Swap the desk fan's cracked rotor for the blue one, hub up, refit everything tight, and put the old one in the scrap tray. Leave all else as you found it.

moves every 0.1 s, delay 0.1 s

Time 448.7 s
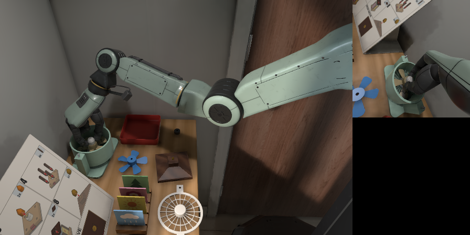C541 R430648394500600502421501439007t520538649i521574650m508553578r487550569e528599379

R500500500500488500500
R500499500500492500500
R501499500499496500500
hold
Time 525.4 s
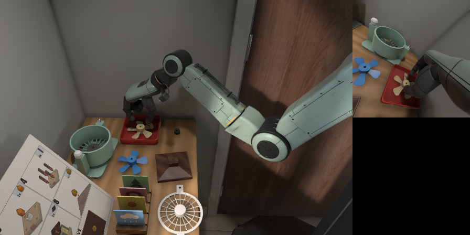C541 R466649420496600499404497528023t519527649i520585650m508552589r487549579e563625371

R496499475500505500500
R497500475500505500500
R497500474500505500500
R498501472499505499500
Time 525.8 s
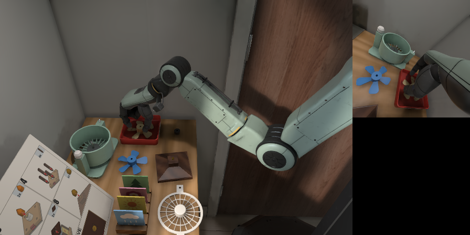C541 R464648409496600500407496535023t519527649i520585650m508552589r487549579e565627365

R497500472499505500500
R497500473500506500500
R498500475500505500500
R498501476500504500500
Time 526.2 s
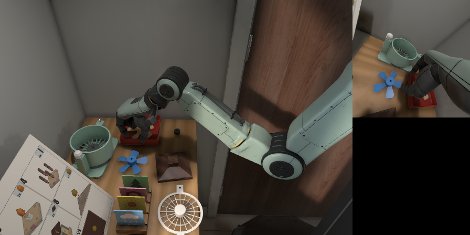C541 R463649396496600500410497543023t519527649i520585650m508552589r487549579e567629359

R497504478500504500500
R497509482500504500500
R497515489
R497517496499501500500
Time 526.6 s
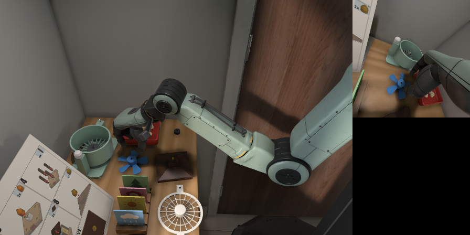C541 R462651387496600500413496549023t519527649i520585650m508552589r487549579e568630355

R498516499499501500500
R499514500
R500512500
R500508500
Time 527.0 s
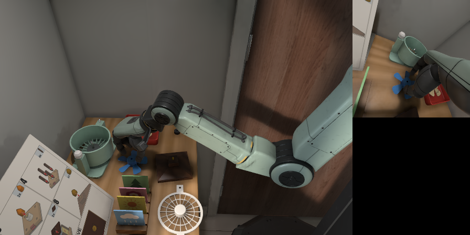C541 R461658386496600500414497551023t519527649i520585650m508552589r487549579e569630354

R500504500
hold
hold
hold
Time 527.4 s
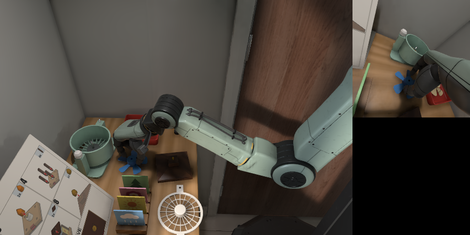C541 R461660386496600500414497551023t519527649i520585650m508552589r487549579e570630354

Ri500498500
R500501501t501505499i501494499m500500499r500500499
R500502501t500501500i500498500m500500501r500500501
R500502501t500501500m500500501
R501502500m500500501
R501502500
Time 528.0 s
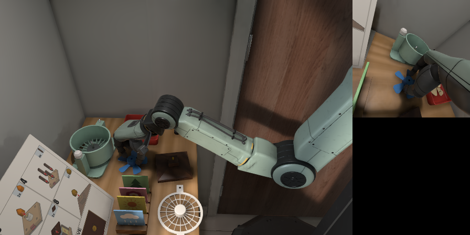C541 R461661386496600500414497551020t519529648i520583650m508552590r487549580e570630354

hold
R500501500
R500502500
hold
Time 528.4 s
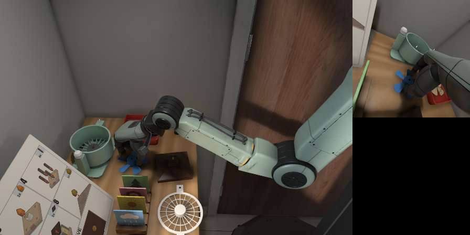C541 R461662386496600500414497551020t519528649i520583650m508552590r487549580e571631354

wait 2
Rt500503500i500496500
Rt500505500i501494500
Ri501493500
Rt500504500i501493500
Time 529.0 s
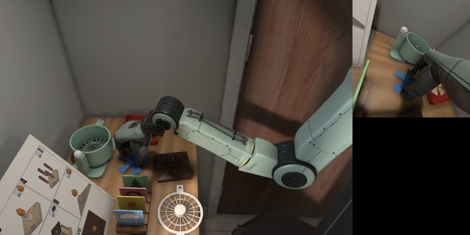C541 R461662386496600500414497551014t520532649i521579650m508552590r487549580e571631354

Rt500504500i500496500
Rt500503499i500496498m500500499r500500499
Rt500505499i500495498m500500496r500500496
hold
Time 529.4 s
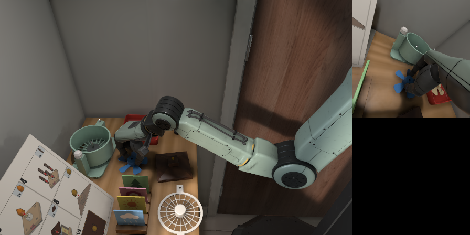C541 R461662386496600500414497551012t520533649i521576650m508552589r487549579e571631354

Rt500507499i501494499m500500496r500500496
Rm500500496r500500497
Rm500500496r500500497
Rt501505499m500500496r500501497
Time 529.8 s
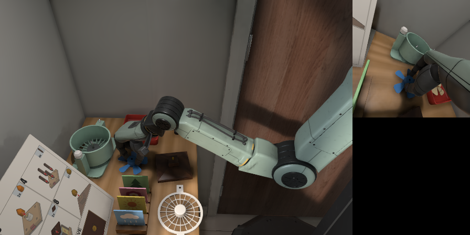C541 R461662386496600500414497551012t519534649i521576650m508553584r487549574e571631354

hold
hold
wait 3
R501498500
R501497500
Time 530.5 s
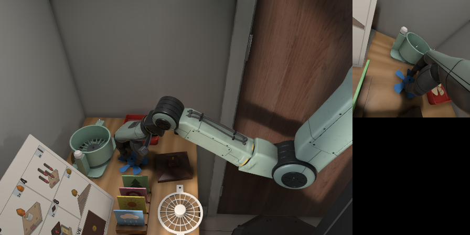C541 R461662386496600500414497551012t520533649i521576650m508553581r487550572e571631354

R500496500
R500496500
R500496500
R501496500
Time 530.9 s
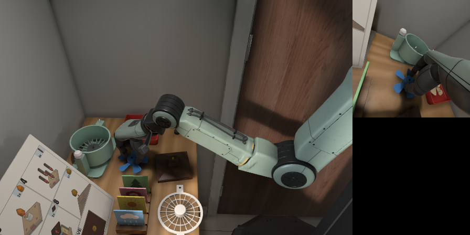C541 R462660386496600500414497551012t520533649i521576650m508553581r487550572e571631354

hold
hold
hold
R500497500
R500494500
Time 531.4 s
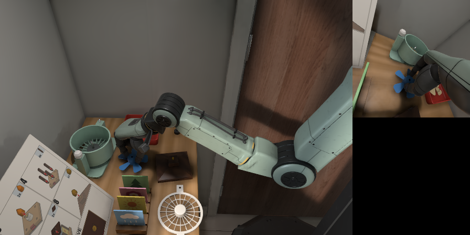C541 R462659386496600500414497551012t520533649i521576650m508553581r487550572e571631354

R500492500
R500491500
R500489501500498500500
R500487501500495500500
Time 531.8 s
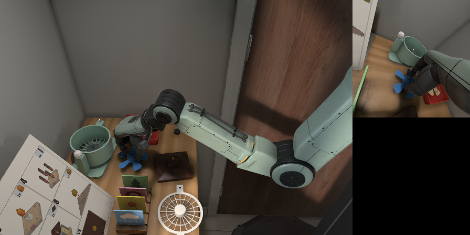C541 R462656386496600500414497551012t520533649i521576650m508553581r487550572e570630354

R500486501500493500500
R500485501500492499500
R500483501500491499500
R500483500500490500500
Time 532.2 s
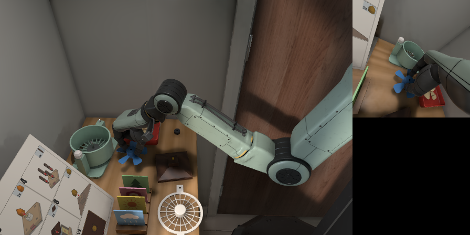C541 R462650387496600500409497542012t520533649i521576650m508553581r487550572e568630356

R500482500500489500500
R499481500500488500500
R499481499500487500500
R499481500500486500500
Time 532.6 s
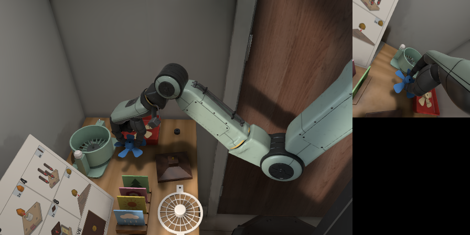C541 R462642387496600499403497526012t520533649i521576650m508553581r487550572e564628359

R494482502499486500500
R489486503499485499500
R483492505500485499500
R480497505500485500500
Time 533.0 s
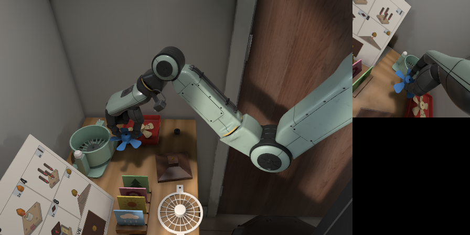C541 R460634387497600499400497504012t520533649i521576650m508553581r487550572e558625364

R480499505499485500500
R480499506499485501500
R480499505500485501500
R480500504500485500500t500506499r500500499
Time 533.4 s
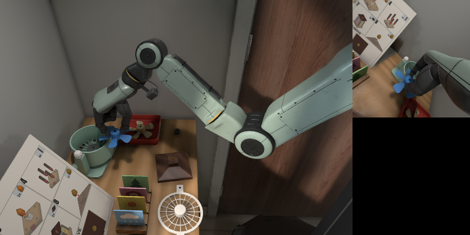C541 R451634390498600498402497480012t520533649i521576650m508553581r487550572e548619370

R480500504500486500500
R480500504500487501500
R481499504500487501500
R481499504500487501500
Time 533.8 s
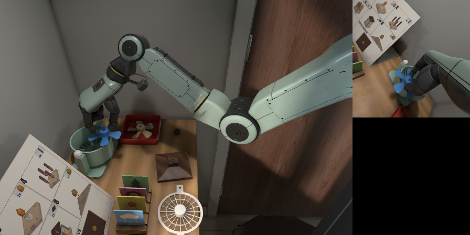C541 R442634392499600497409498459012t520533649i521576650m508553581r487550571e539611376

R482499503500488501500
R484499503500490500500
R486501503500491500500
R488505504500492501500
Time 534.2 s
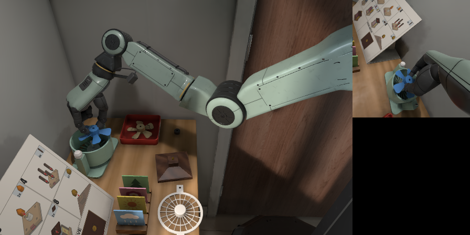C541 R434634393499600497418498443012t520533649i521576650m508553581r487550571e530601380

R493509503500494501500
R497511501500495500500
R498511500
R499510499
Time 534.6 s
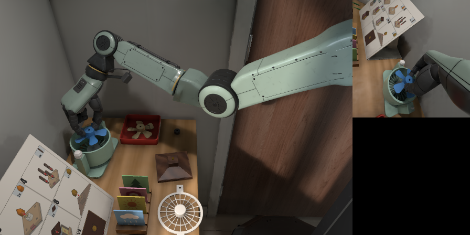C541 R430637395499600497425497434012t520533649i521576650m508553581r487550571e526595383

R500508499
R500506500
R500504500
hold
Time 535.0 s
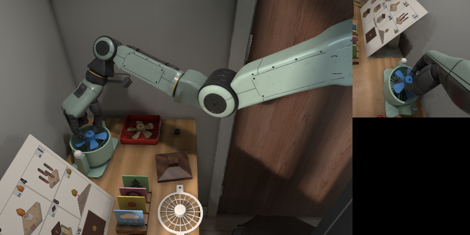C541 R430641395499600497425497434012t520533649i521576650m508553581r487550571e526595382

hold
hold
R500501500
R499503500
hold
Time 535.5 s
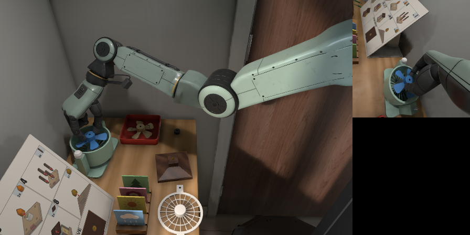C541 R430642395499600497425497434012t520533649i521576650m508553581r487550571e526595382

hold
hold
hold
R500501499
hold
